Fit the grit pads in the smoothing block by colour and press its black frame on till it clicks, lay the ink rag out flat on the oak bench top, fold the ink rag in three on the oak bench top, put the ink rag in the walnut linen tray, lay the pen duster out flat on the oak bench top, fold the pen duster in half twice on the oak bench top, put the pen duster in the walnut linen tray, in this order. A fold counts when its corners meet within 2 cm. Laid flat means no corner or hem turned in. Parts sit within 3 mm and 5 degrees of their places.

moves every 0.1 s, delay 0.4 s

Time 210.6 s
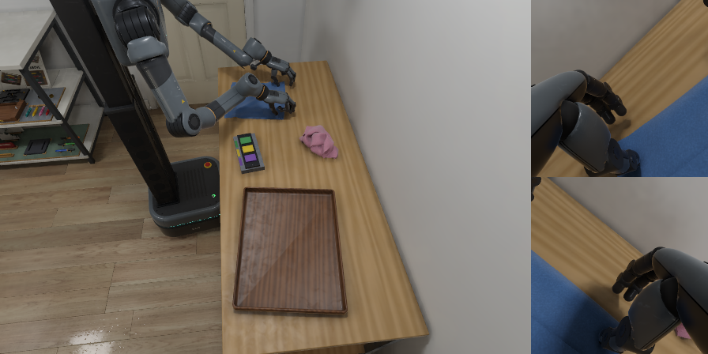C554 R517732508524597501597476506047t517515624i526578625m506579625r487540567e432676432 L520733558525597496404525514047t517484624i526421625m506421624r487460567e408670601

R492500500 L492500500
R495500500 L494500501
R497500500 Lt500502499
L499500500
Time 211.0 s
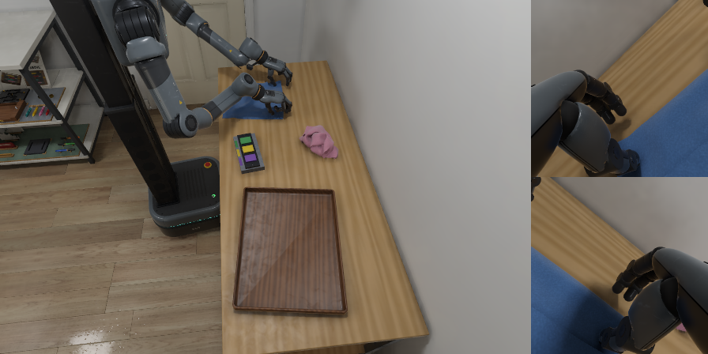C554 R513732508524597501597476506047t517515624i526578625m506579625r487540567e430677431 L516733558525597496404525514047t517484624i526421625m506421624r487460567e404670602

hold
hold
L500500500t500499501
Lt500499501
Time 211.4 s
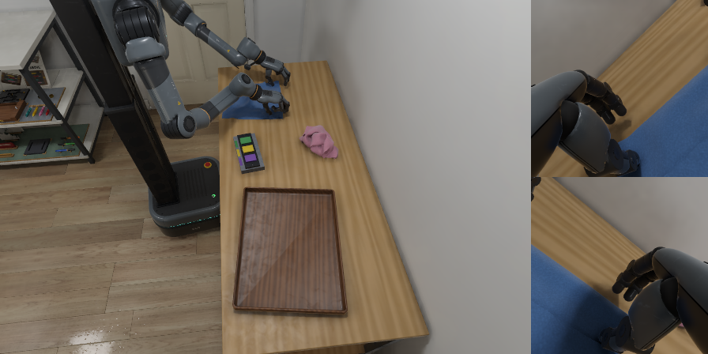C554 R511732508524597501597476506047t517515624i526578625m506579625r487540567e428677431 L514733558525597496404525514047t517485623i526421625m506421624r487460567e402670603

hold
R501500500 L501500500
R502501500 L502500500
R504501500 L505500499
R507501500 L508500499
R508501499 L510500499
R509501499 L511500500
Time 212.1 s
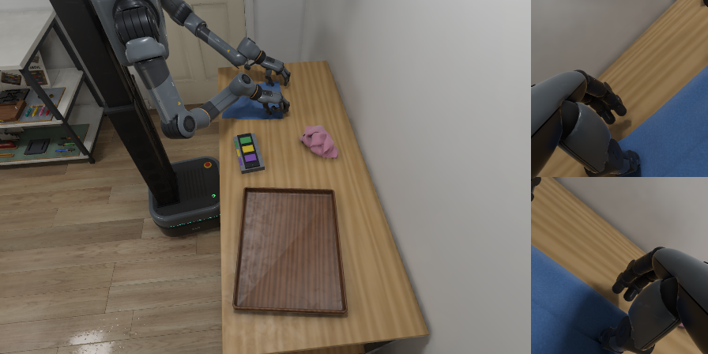C554 R511732508524597501597476506047t517515624i526578625m506579625r487540567e428677431 L514733558525597496404525514047t517485624i526421625m506421624r487460567e402670603

R508501499 L511500499
R508501499t500501500 L510501499
R508501499 L510500499
R508501500 L509501500
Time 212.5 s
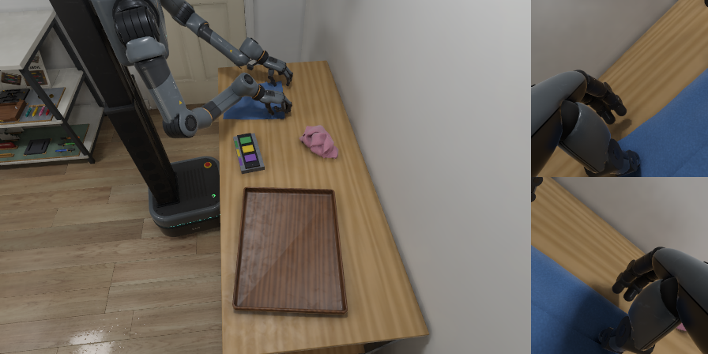C554 R514732508524597501597476506047t517515624i526578625m506579625r487540567e429677431 L517733558525597496404525514047t517485624i526421625m506421624r487460567e404670602

R505501500 L507501500
R503501500 L504500500
R501499500 L502499500
R501497500 L501496500
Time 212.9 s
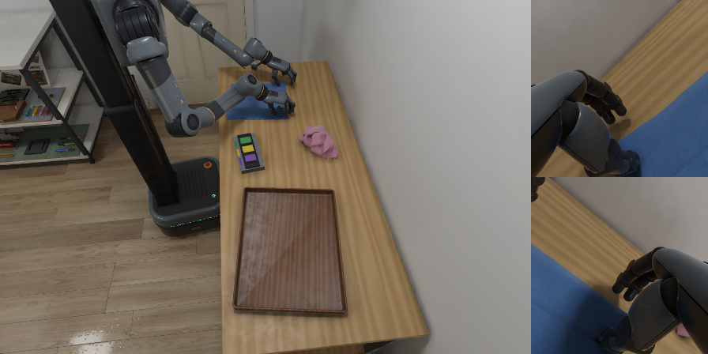C554 R517732508524597501597476506047t517515623i526578625m506579625r487540567e431676432 L521733558525597496404525514047t517485624i526421625m506421624r487460567e408670600

R500492500e503497496 L499491500
R498485500 L497485500e500493511
R492479500 L492480500
R486477500500500501500 L486477501500500501500
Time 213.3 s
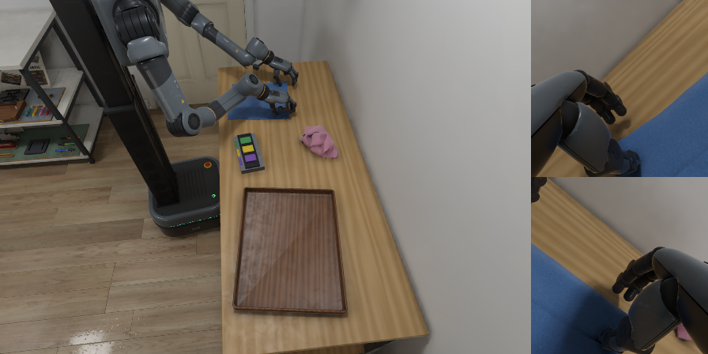C554 R518732508524597501597476506046t517515623i526578625m506579625r487540567e432676433 L523733558525597496404525514047t517485624i526421625m506421624r487460567e410669600

R480480501500500504500 L479480501500500504500
R476485502499500506500 L475484501501500506500
R475490502499500506500 L474490501501501506500
R475494501499500506500 L474495501501501506500
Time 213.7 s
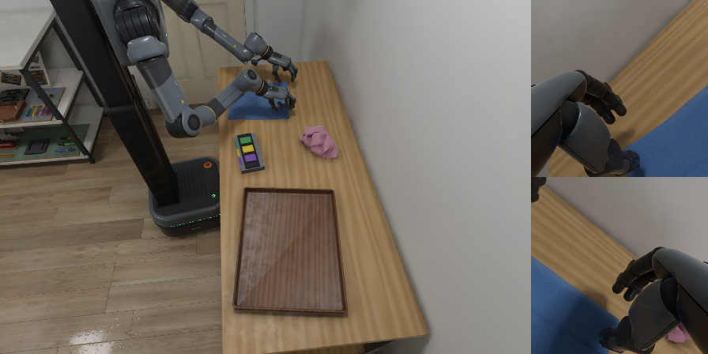C554 R516725508524597501597476506046t517516623i526578625m506579625r487540567e432675431 L521726557525597496404525514047t517485624i526421625m506421624r487460567e409667604

R474496501500500507500e493500496 L473497502501500507500
R473496501500500507500 L471497502501500507500
R472497501499500506500 L471498502501500507500
R471498501499500506500 L471499503501500507500
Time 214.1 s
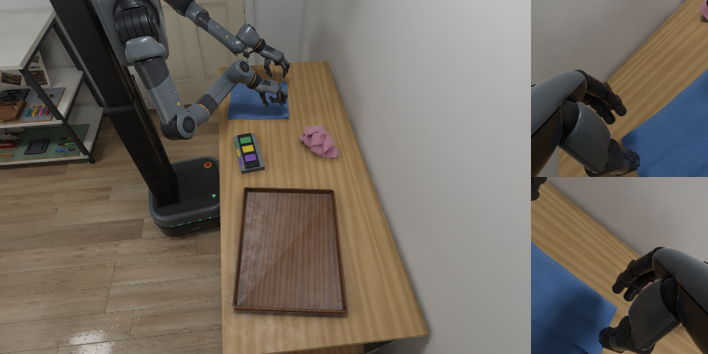C554 R506719508517599501598483507046t517516623i526578625m506579625r487540567e428676428 L510720558518598497403518515047t517485624i526421625m506421624r487460567e404664611

R475498501500500506500 L474499503501500505500e490492511
R481499500500500505500 L479499502501500504500
R489500500 L487500501
R494501500 L494500500500500502500
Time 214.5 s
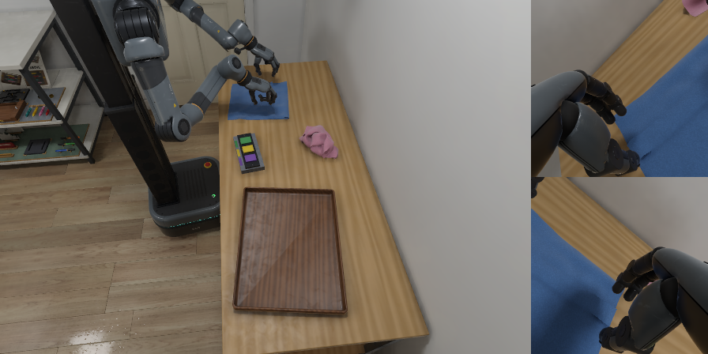C554 R494718508507600500600493507046t517516623i526578625m506579625r487540567e424676427 L497719559508600498401508515047t517485624i526421625m506421624r487460567e399661616

hold
hold
hold
L500501500i500501500m500501500
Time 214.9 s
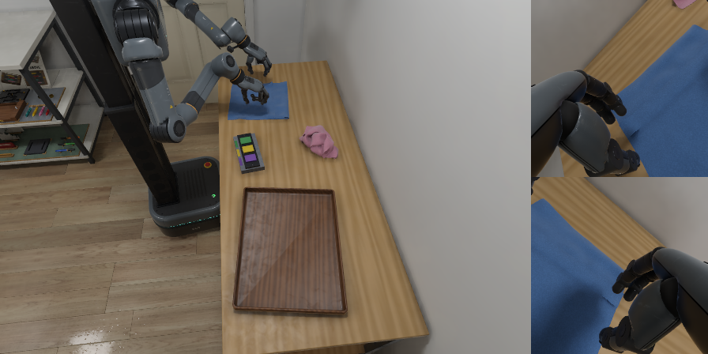C554 R486718508502600500600498507046t517516623i526578625m506579625r487540567e420676426 L489719559503600499401503515047t517485624i526421625m506421624r487460567e395659620

R501501499 L500502500t501492499i500504500m500503500r500500499
R502504499 L500504500500499500500t500498500i500502500m500502500
R502507498 L500507500t500495500i500503500m500502500
R502510498500501500500 L500511499500498499500t501486497i499508499m500508498r500500498
R503513497 L500513498500498499500t500498500i500501500m500501500r500500501
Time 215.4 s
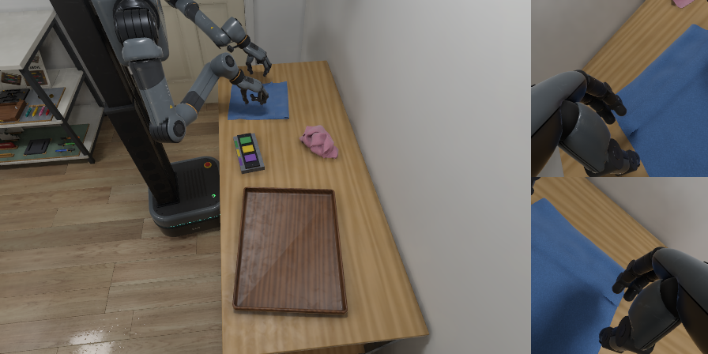C554 R486718508502600499600498507046t517516623i526578625m506579625r487540567e420677426 L489719559502600499401502515047t517485624i526421625m506421624r487460567e395658620

R504515497e502498498 L500515498500498499500t500504500r500500501
R505517496 L500516499500497499500m500497501
R505517496500501499500 L500517499500497500500
R504516497 L500517499500498500500
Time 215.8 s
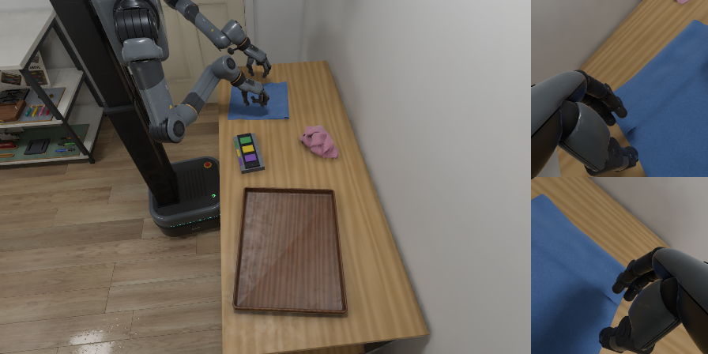C554 R487721508502600499600498506046t517516623i526578625m506579625r487540567e420676426 L489722559503600499401503513035t517477623i526426624m506426624r487460566e394660618

R502515498 L500516499
R500514499 L500514501
R499512500 L500511501
R500509500 L500508500
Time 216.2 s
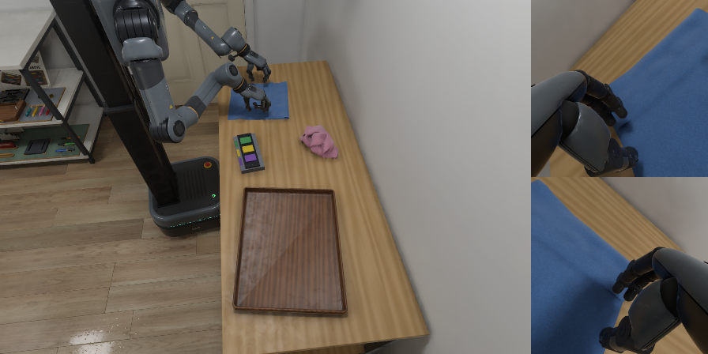C554 R489728506502600499600498505046t517516623i526578625m506579625r487540567e420676426 L489728559503600499400503509039t517481623i526425625m506425624r487460567e393664615

R500505500 L500505500
R500503499
Lt500500501
Rt500499500 Lt500501501
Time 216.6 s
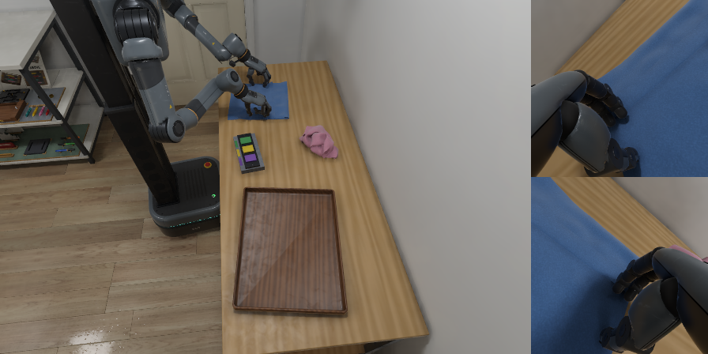C554 R489734506502600499600498505046t517516623i526578625m506579625r487540567e420677426 L489735559503600499400503508039t517481623i526425625m506425624r487460567e393666612

hold
hold
hold
Rt500505500i499494500m500494500 Lt501495500i500505500m500505500
Rt500511500i499489500m500489500 Lt501490500i499510500m500510500
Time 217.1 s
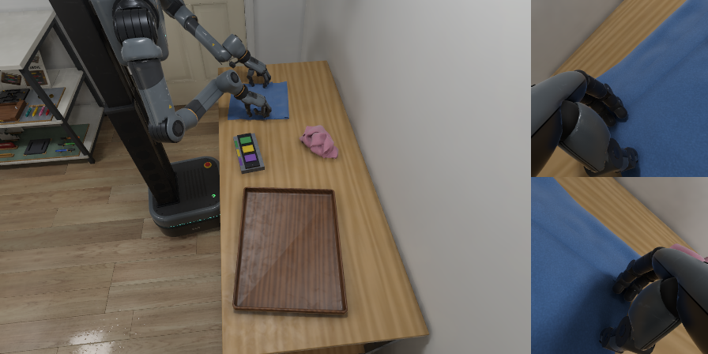C554 R489734506502600500600498505046t517516623i526578625m506579625r487540567e419677426 L489735559504600499400504508039t516481624i526425625m506425624r487460567e393666612

Rt500512500i499488500m500488500 Lt501492499i500503500m500502500r500500499
Rt500511500i499494500m500495500 Lt502481495i499507498m500507497r500500497
Rt501503500i500496500m500495500 Lt503471490i499513496m500512495
Rt501503500 Lt503473490i499514496m500514495r500500497
Rt501500500m500499500 L501501500t502483494r500500497
Rt501512497i499494498m500495498r500500498 Lt501494499i500506499m500504500r500500497
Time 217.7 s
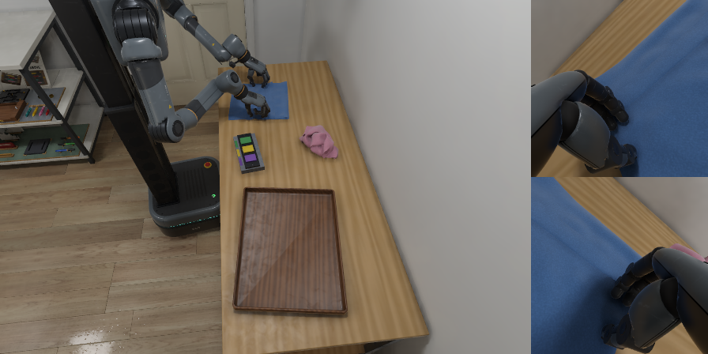C554 R489734506502600500600498505030t516522623i525568625m506569625r487540567e419677426 L489735559503600499400503508027t517475624i525432625m506432624r487460567e393666612

Rt502522494i499489497m500491496r500500497 Lt498520508i501494503m500492505r500500504
Rt502523493i499489496m500490496r500500497 Li501493503
R501501500t502512496i499494498m500494498r500500497 Li501491503
Rt501501500i500498500m500499501r500500497 Lt499510502i501493502m500497501
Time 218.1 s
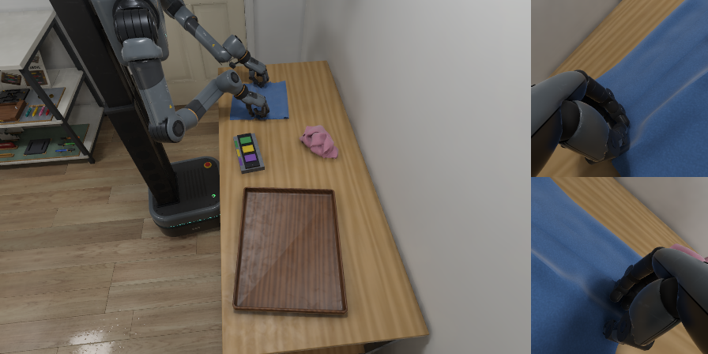C554 R489734506502600500600498505023t516525624i525564625m506565625r487540567e419677426 L489736559504600499400504508000t519451616i525441622m506444619r487460563e393666612

Rt500498502i500499501m500502502r500500497 Lt499509501
Rt500496502r500500497 Lt499509501
Rt500496502r500500497 Lt499509501
Rt500496502i500500501m500501501r500501498 Lt499509501
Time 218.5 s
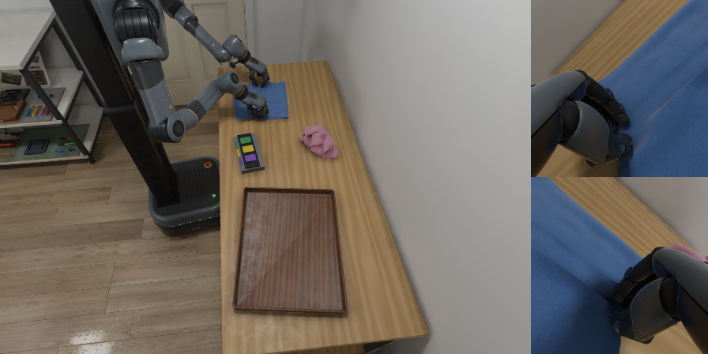C554 R489735506502600499600498505000t518542619i524556622m506556621r487540564e419677426 L489735559504600499400504508012t517464623i525436625m506437624r487460566e393666612

Rt499496501i500501501r500501500
Rt499496501r500501502 Lt499508501
Rr500500503 Lt499507502i500498500
Rt500497501r500500503
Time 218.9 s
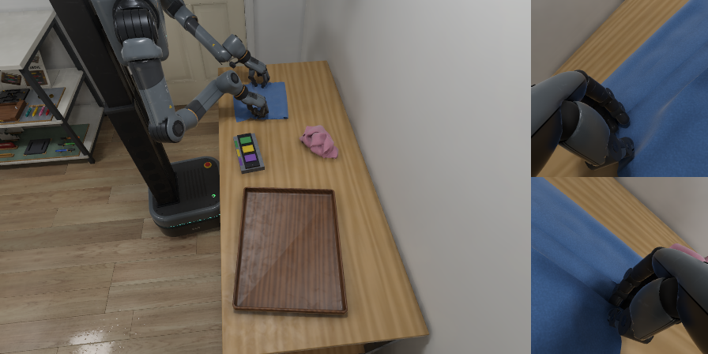C554 R489735506503600499600498505001t518539621i524556623m506557623r487540560e419677426 L489735559504600499400504508017t517468623i525435625m506436624r487460567e393666612

Rt500500501i500499500m500499500r500499503 Li500499500
Rt501509497i500495498m500494498r500500501 Li500502499
Rt502520492i499490496m500490496r500500498 Lt500504501
Rt503525488i499487494m500488494 Li500502500
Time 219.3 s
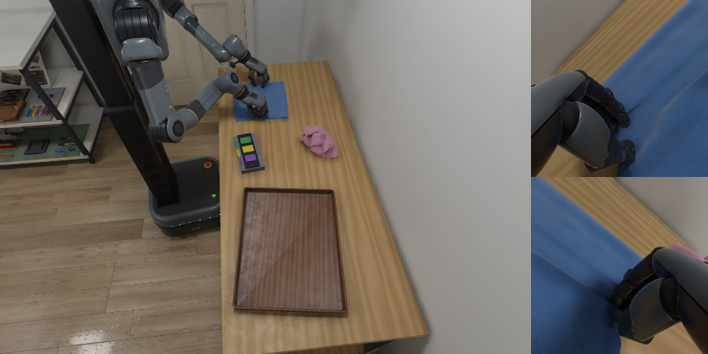C554 R489735506503600499600497505004t517537622i524556624m506558624r487541561e419677426 L489735559504600499400504508020t517471623i525434625m506436624r487460567e393666612

Rt503523489r500500497 Lt500503501
Ri499487495r500500497
Rt503523490m500491496
Ri499486495r500501498 Lt500503500
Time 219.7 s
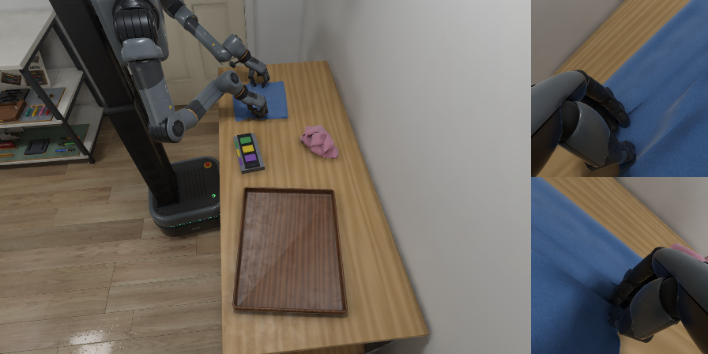C554 R489735506502600499600498505000t517540621i524554623m506553622r487541562e419677426 L489735559504600499400504508021t516473624i525434624m506436624r487460567e393666612

Rt503524489m500490495 Lt500502500
Rt503525488i499485494r500501499
Rm500489495r500501499
hold
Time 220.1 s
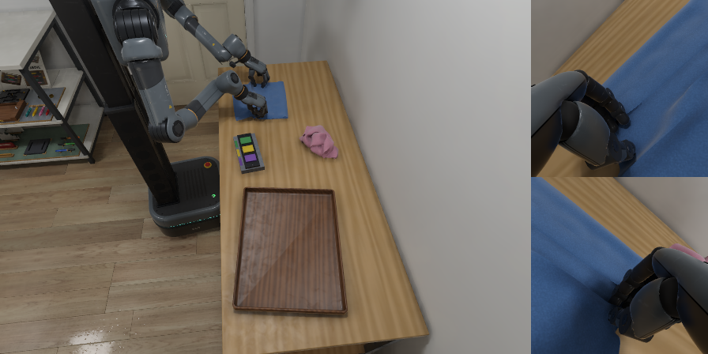C554 R489735506503600499600497505000t517540621i524554624m506552622r487541559e419677426 L489735559504600499400504508021t517472624i525435625m506436624r487460567e393666612

Ri499485494 Lt500501501
Rt504526488
hold
Ri499485493m500489494 Lt500501500
Rt504527487i499484493
hold
hold
hold
hold
hold
Lt501500500
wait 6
Lt500499499
hold
hold
Lt500499500
hold
hold
hold
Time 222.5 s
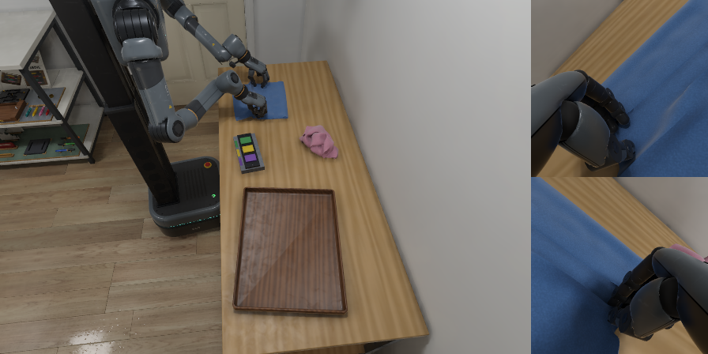C554 R489735506503600499600497505000t517540622i524553624m506551623r486543557e419677426 L489735559504600499400504508019t517471623i525435625m506436624r487460567e393666612

Lt500499501i500501499
hold
hold
hold
hold
Lt501500500i500499501
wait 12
Lt501500499
hold
L500504500
hold
hold
Rt503526488i499485494m500490494 L500503500t500505501i500495500m500495501
R500501500t502513494i500496497m500500498r500499502 L500502500t500512500i501488499m500490500
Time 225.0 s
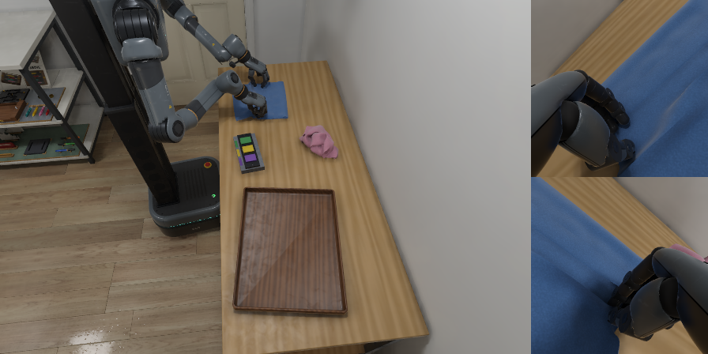C554 R489735506503600499600497505000t517540622i524553624m506551623r486543557e419677426 L489735559504600499400504508019t517471623i525435625m506436624r487460567e393666612

Rt500489501i502516501m500517501r500499505 Lt500520500i502481499m500485500
Rt500473502i503529501m500529502r500497507 Lt500522500i501487500m500484500
Rt500470502i502526501m500526502r500498507 Lt500519500i501495500m500491500
Rt500475500i502521498r500499505 Lt500513500m500497500
Rt500482499i501507499 Li500501500m500501500
Rt500488499i500501500 Lt500494500i500502500m500503499
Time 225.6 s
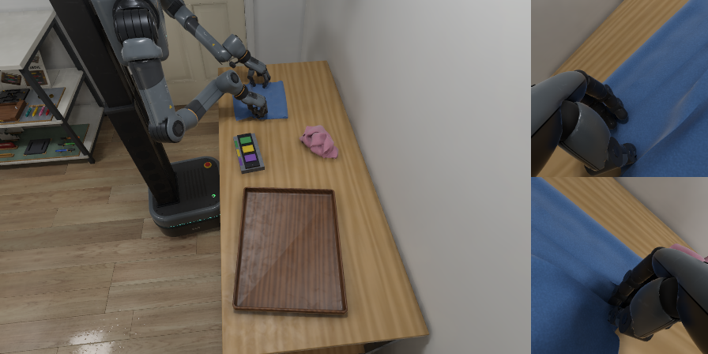C554 R489735506502600499600498505000t517540622i524556624m506555623r487542559e419677426 L489735559504600499400504508037t517479623i526424624m506427624r487460567e393666612

R500500500i500497501 L499501501t501480500i499507500m500507499r500500497
R500498500t500499500i500499500m500499500 L499498501t501468497i499512499m500511498
R500491500t500514500i500496500m500495499r500500499 L500492501t502470495i499513498m500512497r500500497
R499484500t501526498i499491499m500490498r500500497 L499485500t499508500i501494500m500495501r500500502
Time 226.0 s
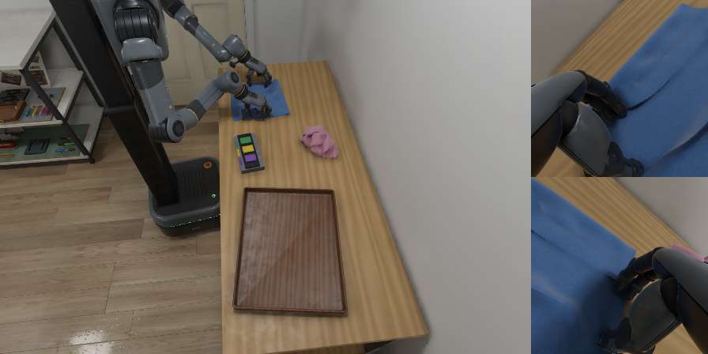C554 R489734506502600499600498505055t517510623i527584624m506581625r487540566e419677426 L489735559503600499400504508061t517496623i527419624m506418625r487460567e393666612

R492481500500499501500t502532496i499487499m500487497e500497494 L492480500500499500500i501489501m500490502r500500503
R485481500500498502500t500495501i500503500m500505501r500500502 L483479500500498502500t499520503e492491511
R478484501500497503500t499485502r500500503 L477484501500497503500t500508501
R473488502499497504500 L473490501500497504500
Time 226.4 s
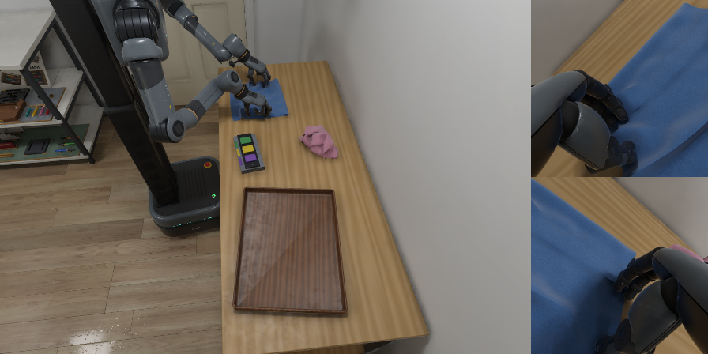C554 R489733506502600499600498505056t517508623i527582625m506579624r487540566e419677426 L489734559503600499400503508022t518468621i526430623m506429622r487460564e392666613

R472494501499497505500 L472495501500497505500
R474498500499496505500 L472498501501497505500
R474501500500496505500 L472500499501497505500
R474501500500496504500 L472501499500497505500
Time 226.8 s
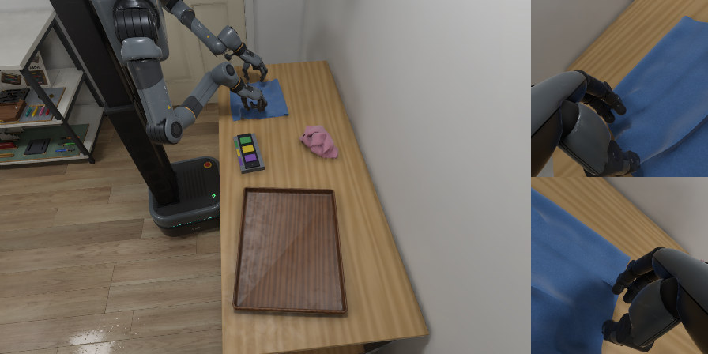C554 R484725506500600500600500508042t517519623i526578624m506578624r487540566e418675423 L483726559502600499400502506051t517487623i527420624m506420624r487460566e389663616

R476501500500497504500e493496494 L475501498500497505500e489496504
R480500500499498503500 L479501498500498504500
R488500500499498502500 L487501499
R494501500 L493500500500499501500
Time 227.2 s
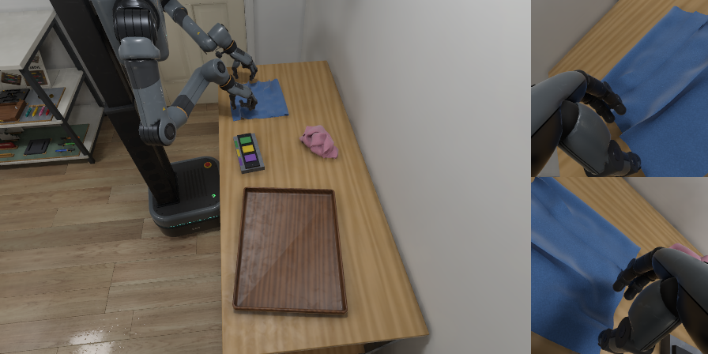C554 R472724506493600498599507513052t517513624i527581624m506581625r487540567e413674421 L470724559495600499400495501052t517487624i527419624m506419624r487460567e382661618

R497501500 L497500500
R499500500500500501500
hold
hold
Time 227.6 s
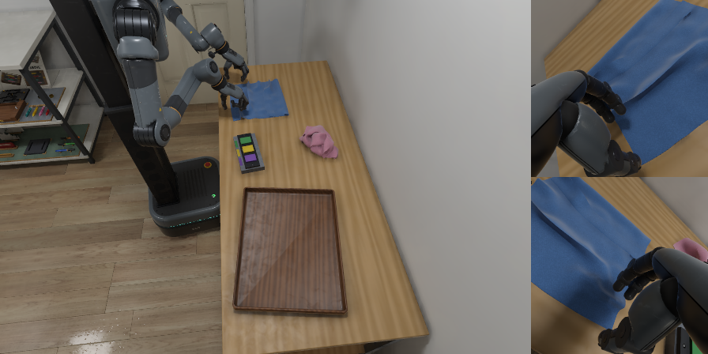C554 R463724506489599497598511517052t517513624i527581624m506581625r487540567e410673419 L461725558490599499401490498052t517488624i527419624m506419624r487460567e377660619

R500501500501500499500 L499502500500499499500
R499503499501500498500 L497503499
R498506498 L494505498500499499500
R497508496 L491507497
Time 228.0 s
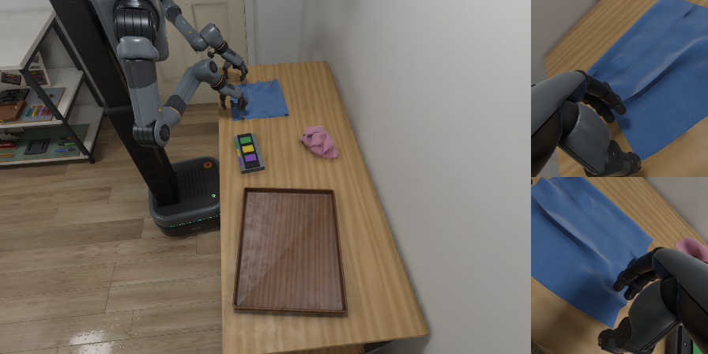C554 R462724506488599497598512517052t517513624i527581624m506581625r487540567e410673419 L460724558489599499401489497052t517488624i527419624m506419624r487460567e377660619

R497510495 L488510497
R497511495 L487512497
R497512496 L488513498
R498512497 L492512498
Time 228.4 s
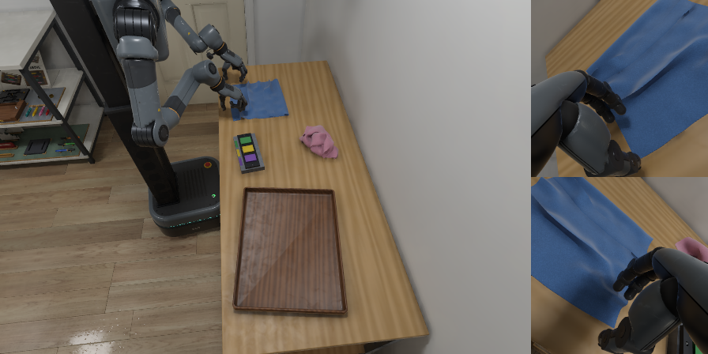C554 R462725505490599498598511517052t517513624i527581624m506581625r487540567e409673418 L459726558490600499401490496052t517488624i527419624m506419624r487460567e375661618

R499510499 L496511499
R500509500 L499509500
R500505501 L500505500
R500503500 L500503500
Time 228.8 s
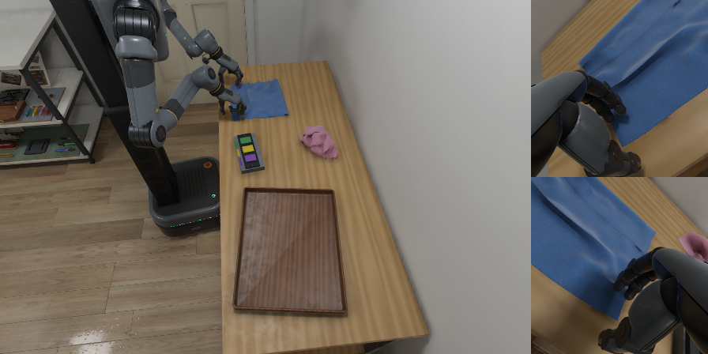C554 R461730503490599498598511517052t517513624i527581624m506581625r487540567e407672416 L454731556491600499401491496052t517488624i527419624m506419624r487460567e371661617

R499501500 L499501500
L498500500
R496501499 L496500500
R493501499 L494501499m500499501
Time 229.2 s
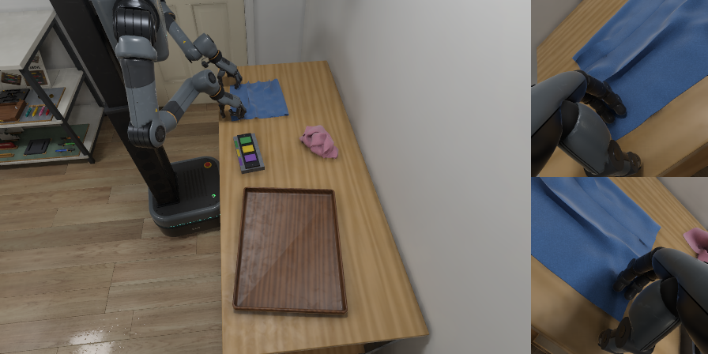C554 R461733503490599498598511517052t517513624i527581624m506581625r487540567e407672417 L453734556491600499401491496052t517488624i527419624m506420624r487460567e370662616

R489500499500500499500e497497496 L491501499500500499500
R487501499 L487500499
R486501498500500499500 L485501499500500499500
R485500498 L486501498e491495502
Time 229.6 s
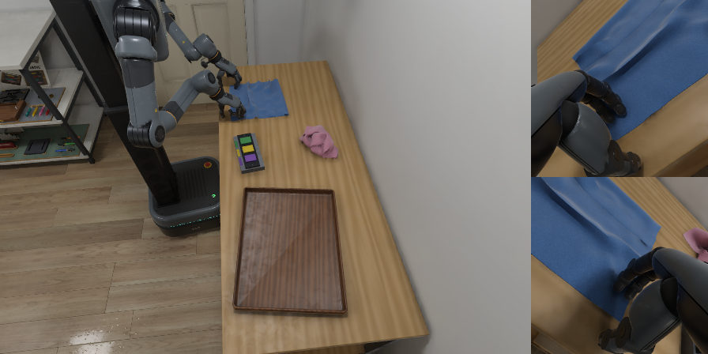C554 R460734503490599498598510517052t517513624i527581624m506581624r487540567e406672417 L452734556491600499401491496052t517488624i527419624m506419624r487460567e369662616

R485500499500500499500 L486501498
R485500499 L486501498500500499500
R485501498500500499500 L486501499
R485501498 L486501499m500501499
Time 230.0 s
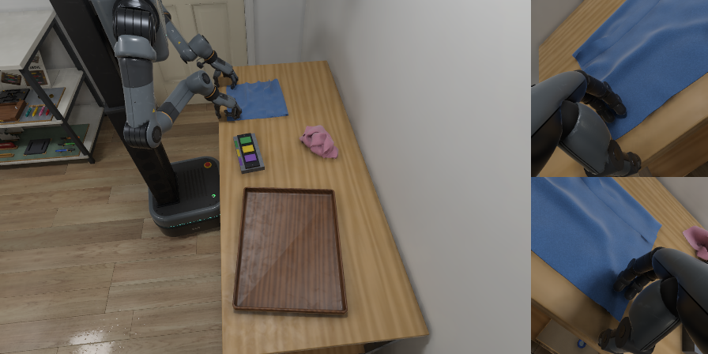C554 R455734502491600498598509517052t517513624i527581624m506581625r487540567e404670415 L448734556493600499400493496052t517488624i527419624m506418625r487460567e365661616

R485501499 L486501499500500499500
R485501499500500499500 L486501498
R486501499 L487501499
R487500498 L488501499500500499500
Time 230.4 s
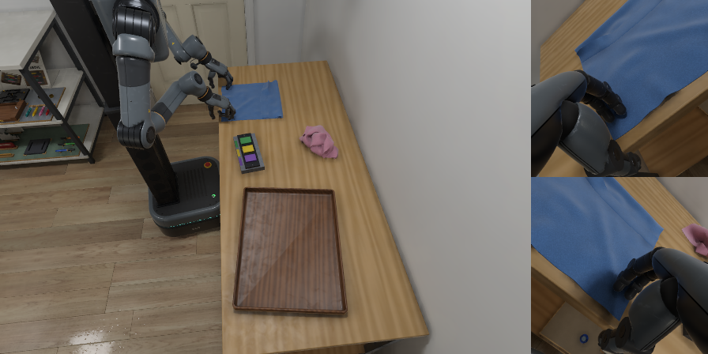C554 R448734502493600498598507517052t517513624i527581624m506581625r487540567e400669414 L442734555494600499400494496053t517488624i527419624m506418625r487460567e361659616

R489500499501500500500 L489501499
R492501499 L492501499
R495501499 L495501500m500500501
hold
